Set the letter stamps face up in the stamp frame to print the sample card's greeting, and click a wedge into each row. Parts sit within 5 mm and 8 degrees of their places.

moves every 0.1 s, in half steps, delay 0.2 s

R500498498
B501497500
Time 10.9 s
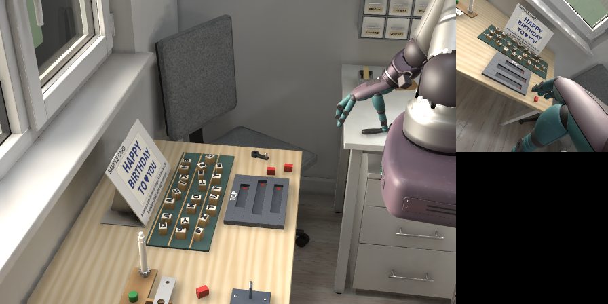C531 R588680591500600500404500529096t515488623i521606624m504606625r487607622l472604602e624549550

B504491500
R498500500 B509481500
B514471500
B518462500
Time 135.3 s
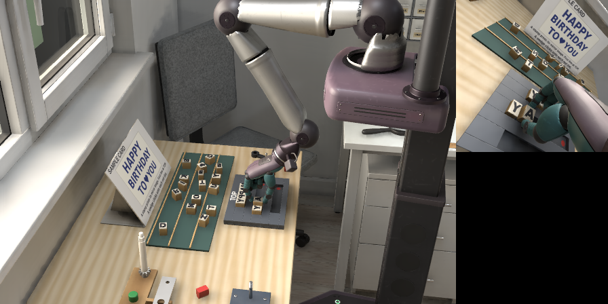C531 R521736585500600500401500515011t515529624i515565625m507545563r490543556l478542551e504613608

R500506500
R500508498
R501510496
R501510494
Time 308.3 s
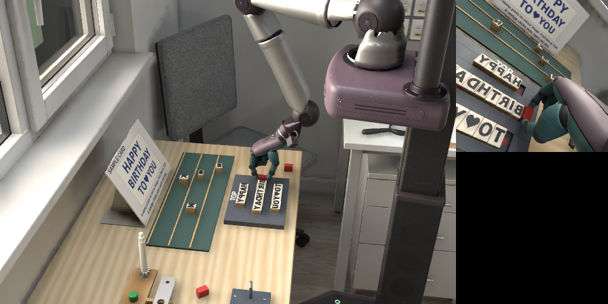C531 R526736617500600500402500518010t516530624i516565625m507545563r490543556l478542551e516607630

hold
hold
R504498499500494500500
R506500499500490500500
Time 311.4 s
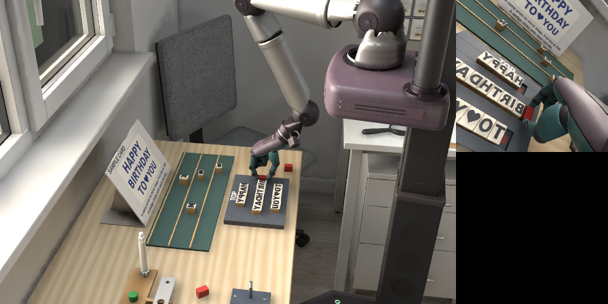C531 R526737617501600500401501513010t515530624i515565625m507545563r490543556l478542551e516608630

R502506500
R502508500
R502508498
hold
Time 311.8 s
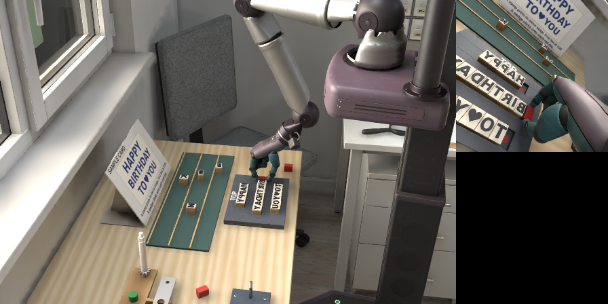C531 R526738617501600500401501513010t515530624i515565625m507545563r490543556l478542551e516609630

hold
R502506498500500500500
hold
hold
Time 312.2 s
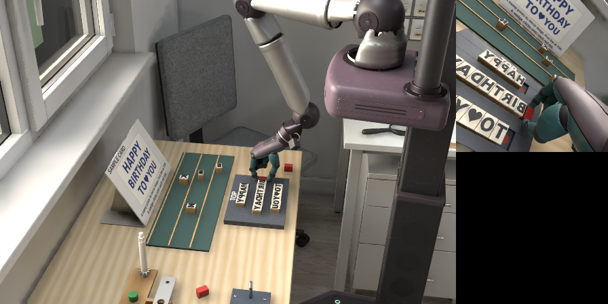C531 R526739617500600500401500513010t515530624i515565625m507545563r490543556l478542551e516610630

hold
R502502498
R502500498t500518494
R502496498
hold
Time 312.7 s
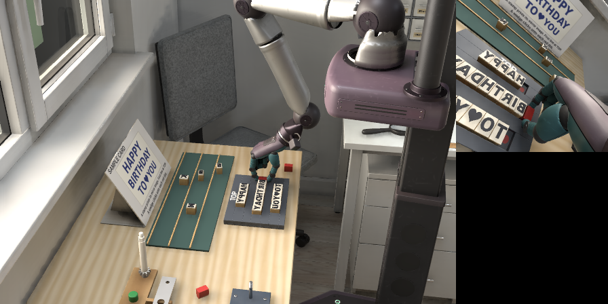C531 R526739617500600500401500513010t515530624i515565625m507545563r490543556l478542551e516610630

R504496501
R504496501
hold
Rt501517495i503480493
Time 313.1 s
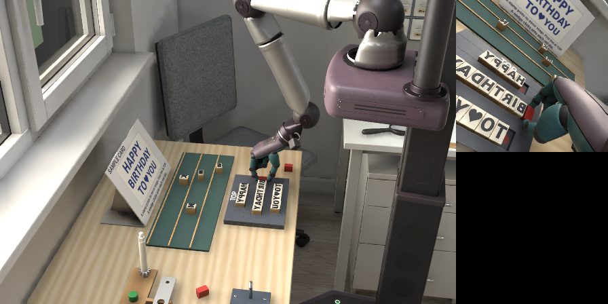C531 R526738616500600500401500513010t514530624i515565625m507545563r490543556l478542551e516609630

hold
hold
R502500500500502500500
R500502500500504500500t501513496i503485495
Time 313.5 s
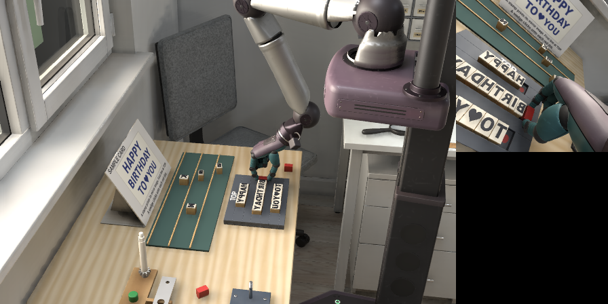C531 R526738617500600500401500513010t514530624i515565625m507545563r490543556l478542551e516609630

Rt500504499i501495499
R500502498t500499500i500501500
Rt500497500i499503500
Rt500496500i500504500
Ri500503500
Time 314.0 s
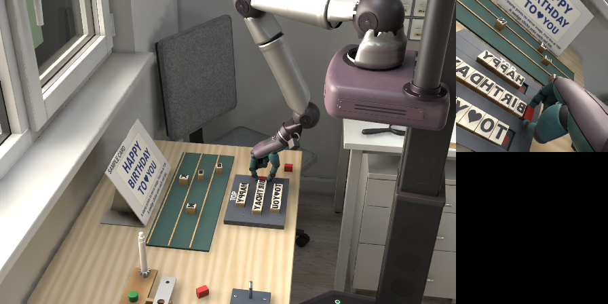C531 R526738616500600500401500515012t514529624i515567625m507545563r490543556l478542551e516610630

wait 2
Ri500501500
R500496502
R500494502t501504500i500496500m499499511r500497510l501497509
Ri500495500
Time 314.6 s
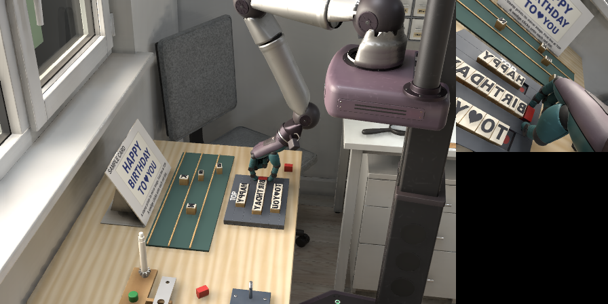C531 R526739616500600500401500515017t514525624i515570625m507545563r490543556l478542551e516610630

Ri500495500
Rt500503501i500495500
Rt501503500i501495499l500501500
Rt501511497i502488496m500500498r500501498l500501498
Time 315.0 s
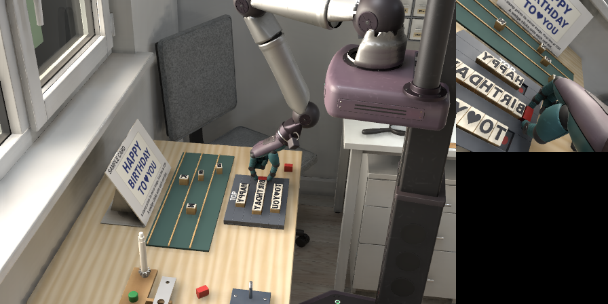C531 R526738617500600500401500515012t515528624i515566626m506543574r490540566l479539560e516609630

Rt502518494i503482494m500500497r500500497l501500497
Rt502519493i503482494l501500497
Rt502520493i502482494m500500497r500500497
Ri502481494m500500497r500500497l501501497
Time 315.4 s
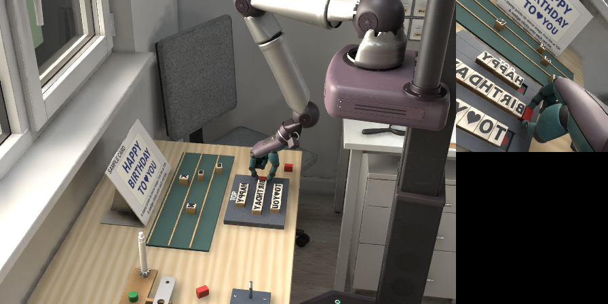C531 R526738617500600500401500515010t515529624i516564625m506544572r490540563l479539558e516609630

Rt502519494m500500497
Rm500500497r500501497
Rm500500497r500501497l500500498
hold
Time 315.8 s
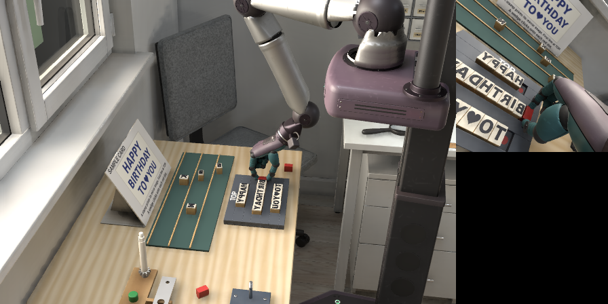C531 R526738617500600500401500515010t515530624i515565625m506544568r490540560l479540554e516609630

Rm500500497r500501498l500500498
hold
hold
R500502498m500501498r500501499l500501499
R500506498
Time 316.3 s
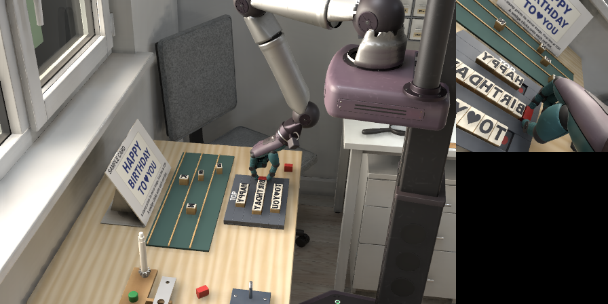C531 R526738617500600500401500515010t515530624i515565625m506544564r490541557l479540552e516609630

R500508500
R502508500
R500508500r500501499l500501499
hold
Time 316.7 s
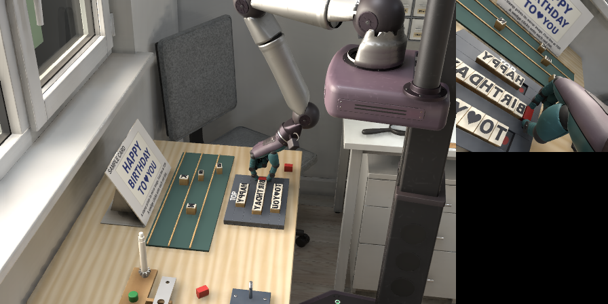C531 R526739617500600500401500515010t515530624i515564625m506545562r490542557l478541551e516610630

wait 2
R502502498
R502498498
R502496498
R502494498
R502494500
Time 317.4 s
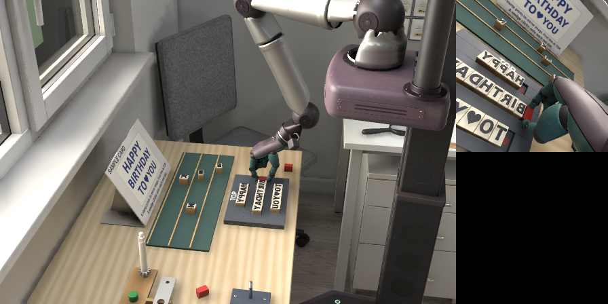C531 R526738617500600500401500515010t515530624i515564625m506545562r490543556l478542551e516609630

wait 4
R502494498
R502492498
hold
hold
hold
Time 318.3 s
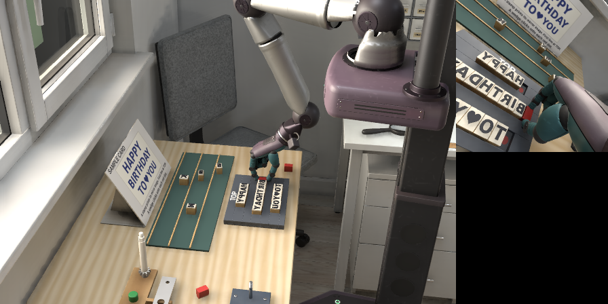C531 R526738617500600500401500515010t515530624i515564625m506545562r490543556l478542551e516609630

hold
Rt501514496i503485495
R500498500t500510497i502489497
R500496500t500508498i502491498
Rt500506498i501493498
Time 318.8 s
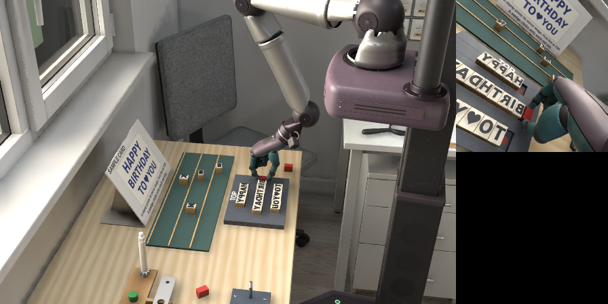C531 R526737617500600500401500515011t515529624i516564625m506545562r490543556l478542551e516608630

R502494500t500505499i500495499m500500501r500500501l501500501
R502494500i500495499m500500502r500499502l501499502
R502494500t501504499i500496499m500499503r500499503
Rm500499504l500499502
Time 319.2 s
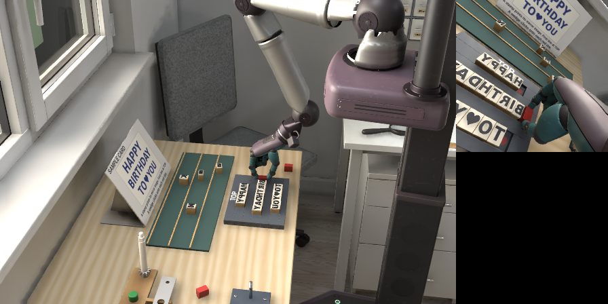C531 R526737617500600500401500515012t514528624i515565626m506545563r490543557l478542551e516608630

Rt501503500i501496499r500499502l500499502
Ri500497499m500500503r500499502l500499502
hold
Rm500500502r500500502l501500502
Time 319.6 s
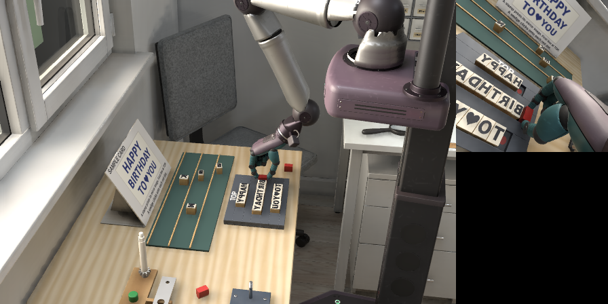C531 R526736617500600500401500515012t515528624i515565625m506544567r490541560l478540554e516607630

hold
hold
Rt500503499m500500501
R500502498
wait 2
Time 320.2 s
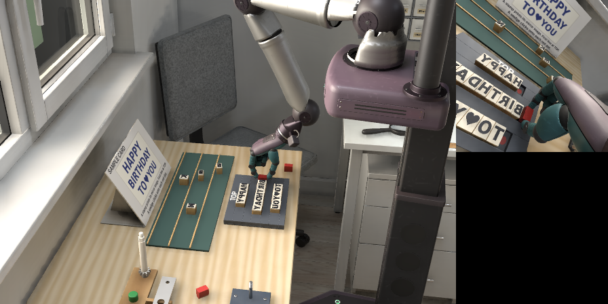C531 R526736617500600500401500515011t515528624i515566625m506543569r490541562l479540556e516607630

hold
hold
Rt500508498i501492498m500500501r500500501
R502498500t501516496i502485496m500501500r500500499l500500499
R502496498t502523492i504478492m500501498r499500497l500500498
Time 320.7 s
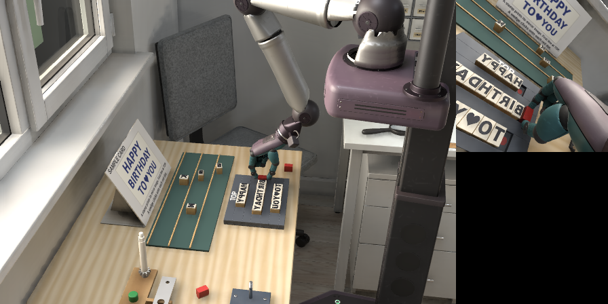C531 R525737617500600500401500515011t514528624i515566625m506543569r490541562l479540556e516608630

R502494498m500500497
R502494500i504478492m500500497l500501498
R502494500t503521493m500500497r500501497l500501498
Rm500500497l500501498
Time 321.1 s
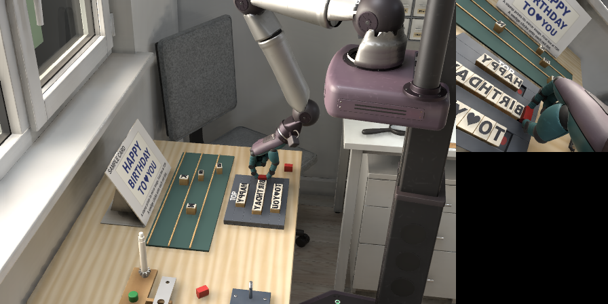C531 R526736616500600500401500515009t514530624i516565625m507544567r490541559l479540554e516607630

R502496500
Rm500501498r500501499l500501499
hold
hold
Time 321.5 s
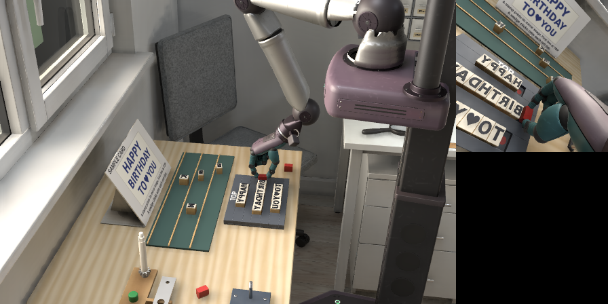C531 R526736617500600500401500515009t514530624i516565625m507544563r490542557l478542552e516607630

R502500500
R502502500
R502504498
R500504498
R500506498
Rt504522492
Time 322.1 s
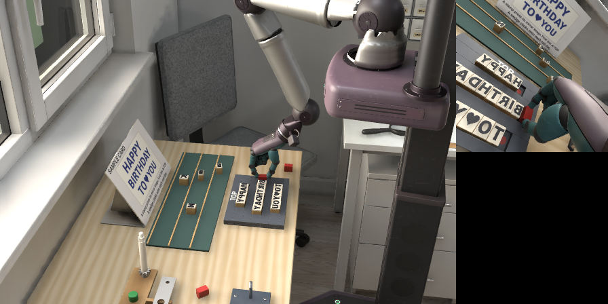C531 R526736617500600500401500515010t514530624i516565625m507545563r490543556l478542551e516607630

R502504500
hold
hold
hold
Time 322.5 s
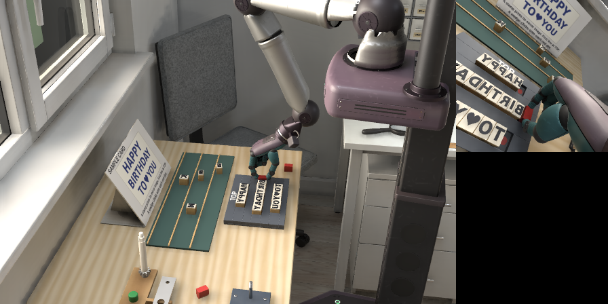C531 R526737617500600500401500515010t515530624i516565625m507545563r490543556l478542551e516608630

R502502498500504500500
R502504498500506500500
R502506498500506500500
R502508498
R502510500
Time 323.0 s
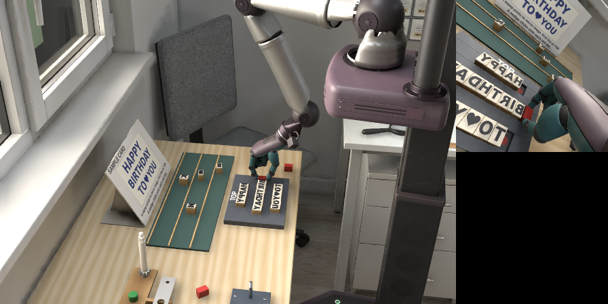C531 R526737616500600500401500517010t515530624i516565625m507545563r490543556l478542551e516608630

R502510500
R502510500
R500512498
R500512498
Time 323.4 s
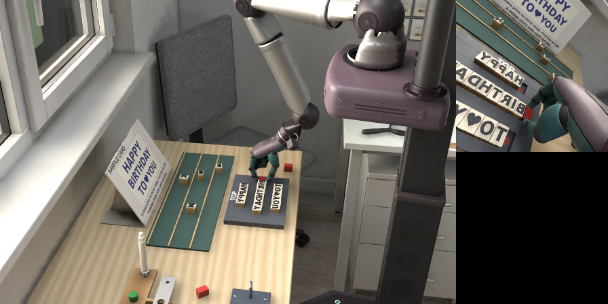C531 R526739617500600500402500518010t515530624i516565625m507545563r490543556l478542551e516610631

R502512498
Rt505522493
R502512498
Rt503521493i503478492
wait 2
R502510498t502516495i502483495r500501499l500500499
R502506498t502512497i501487497
R502502498t501509498i500490498
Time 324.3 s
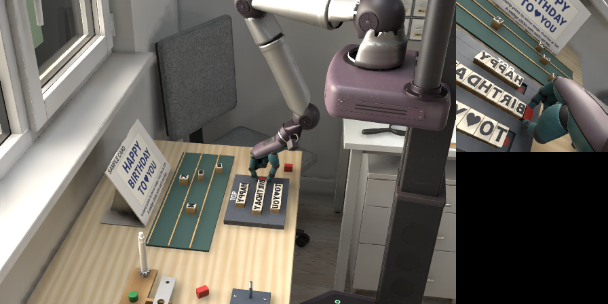C531 R526739617499600500402499518010t515530624i516564625m507545563r490543556l478542551e516610631

Rt501507498i500492498
R502502498t501506499i500494499r500499501l501500501
Rt502505499i501495499m500500501l501499502
Ri501496499m500500502r500499502
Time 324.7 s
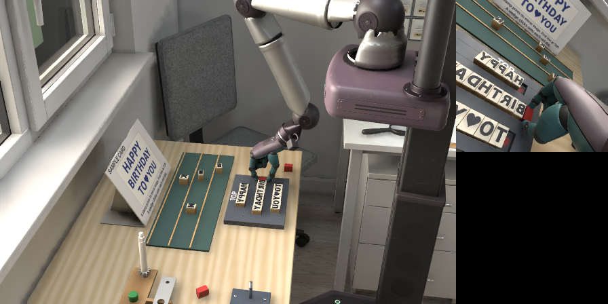C531 R525739617500600500402500518012t514528624i515564625m507545563r490543556l478542551e516610631

Rt501504499m500499503r500499502l501499502
R502502498i500496499m500499504r500499503l501499502
Ri500497499l501499502
Rt501503500m500500503r500499502l500499502
R502500498
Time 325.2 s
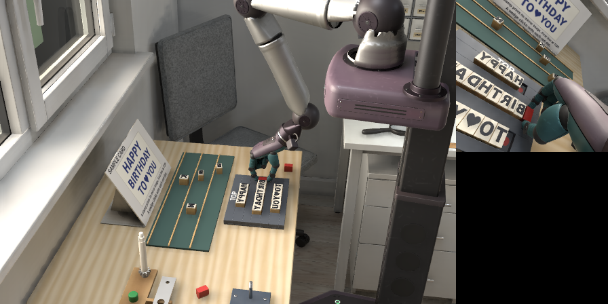C531 R526739617500600500402500518011t514528624i515565625m507544567r490542559l479540554e516610630

R502498498m500500502r500500502l500500501
hold
R504496499l501500501
hold
R502496498
Rm500500501
hold
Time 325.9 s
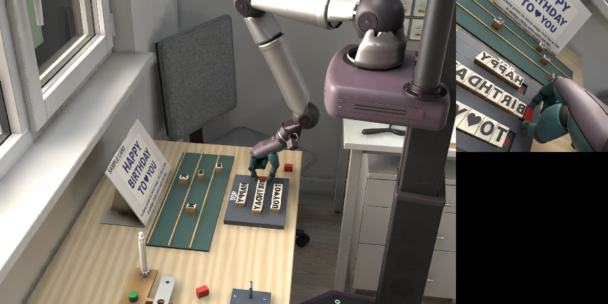C531 R526738616500600500402500518012t514528624i515567626m507543570r490541562l479540556e516609630

hold
Rt500501500i500498500
Rt500501500i500499500m500500499
Rt500498500i500502500
R502498500t500496500i500503500
hold
Ri500501500m500500501r500500501
Rt501499500m500500502r500500502l500500502
Ri500501500
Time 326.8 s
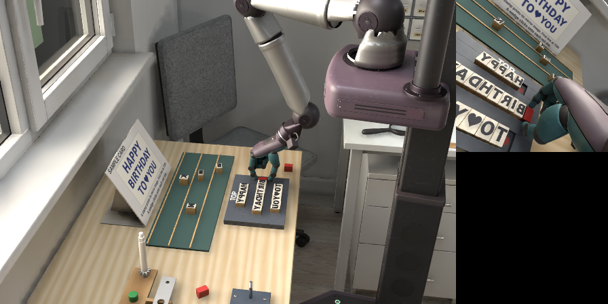C531 R526738616500600500402500518017t514524625i515569626m507543569r490541562l479540556e516609630

Rm500500502r500500502
Rm499500502l500500502
Rm499500502r500499501
Rm500500502r500499501
Rm500500502
Rr500500501
Rm500501501
R502496498
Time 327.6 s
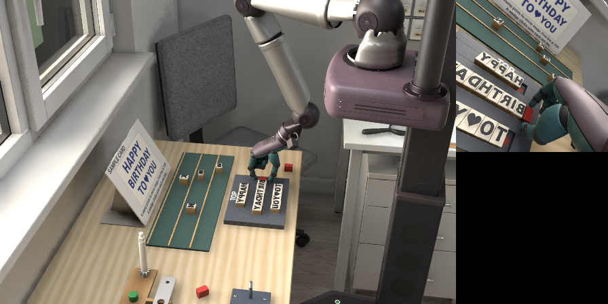C531 R526738616500600500402500518018t515524624i515571626m506543574r490541566l479540559e516609630

R502488498
R502478498
R502466500
R509458508
R523458520
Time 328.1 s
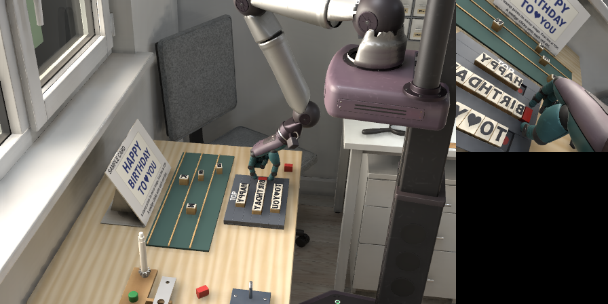C531 R526736616500600500402500518018t515524624i515571626m506544574r490541566l479540559e516607630

R540466537500498500500
R556480554500496500500
R566492566
R571498571500496500500
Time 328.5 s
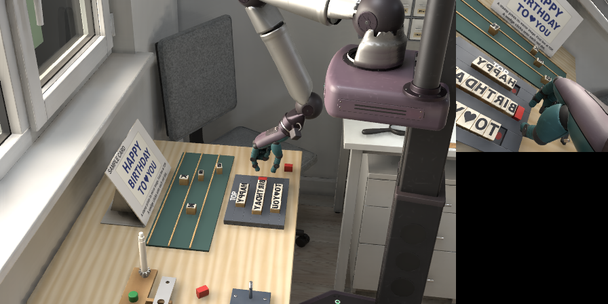C531 R529730620500600500401500517018t515524624i515571626m506544574r490541566l479540559e518602634

R571500569500496500500
R566502562e536514537
R556508550
R542520538500498500500
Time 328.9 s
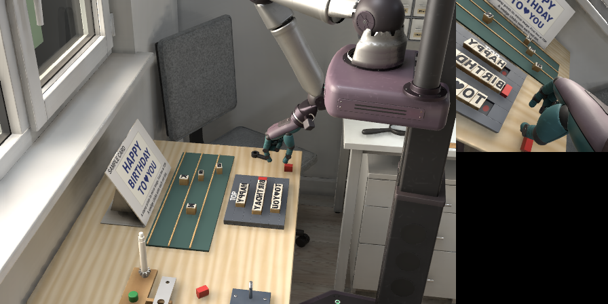C531 R540730631500600500401500515018t515524624i515571626m506544574r490541566l479540559e525603641

R528526525
R514528513
R507522505
hold
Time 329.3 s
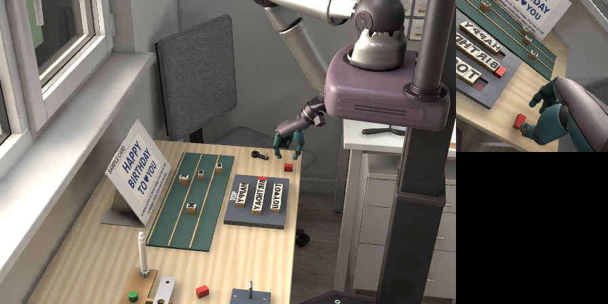C531 R546733637500600500401500514018t515524624i515571626m506544574r490541566l479540559e528608644

R502506500
hold
hold
hold
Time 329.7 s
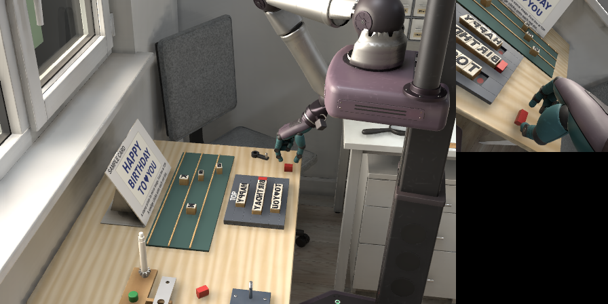C531 R546735637500600500401500514018t515524624i515571626m506544574r490541566l479540559e529609644

R502504498
R504508499
R504510499
R504512499
R502514498
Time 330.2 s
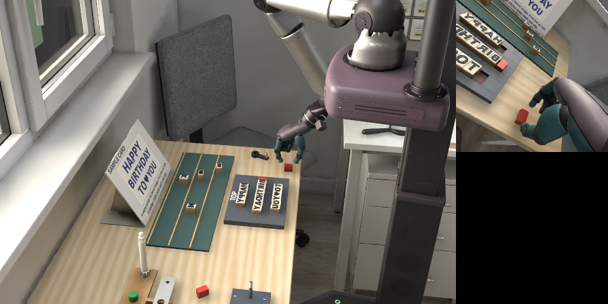C531 R547736638500600500401500514018t515524624i515571626m506544574r490541566l479540559e529610644

R502516498
R502516498
R502514498
R502510498
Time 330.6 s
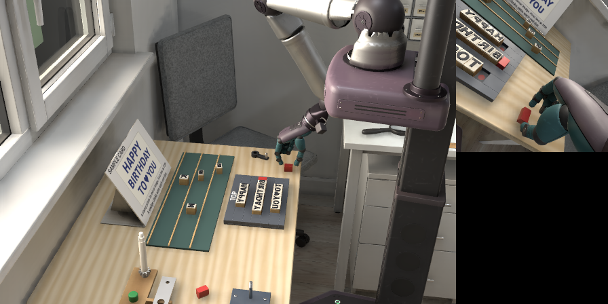C531 R547738638500600500401500514018t515524624i515571626m506544574r490541566l479540559e530612644

hold
hold
Rt500505500i500494500
hold
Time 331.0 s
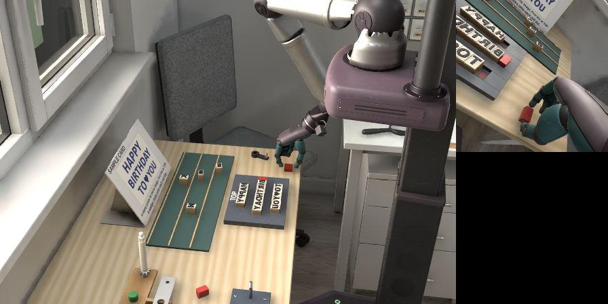C531 R547740637500600500401500514018t515524624i515570626m506544574r490541566l479540559e530614644

Rt500505500i500494500
Rt500505500i500494500
Rt501507498i501492498
Rt501514496i502485495m500500497r500500497l500500498
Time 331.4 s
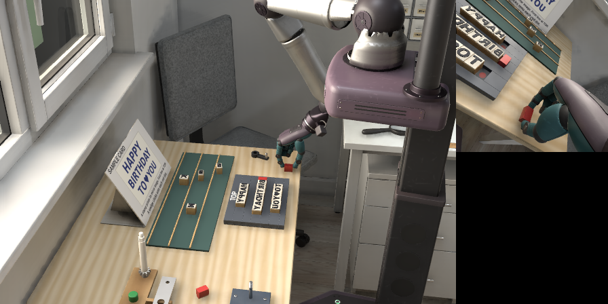C531 R547740637500600500401500514012t515528625i515566626m506544574r490541566l479540559e530614644

Rt502520493i503480492
Ri503481493m500500497l501500497
Rt502521493i503481493m500500497r500500497
Rm500500497l501501498
Rm500500497r500500497l500500498
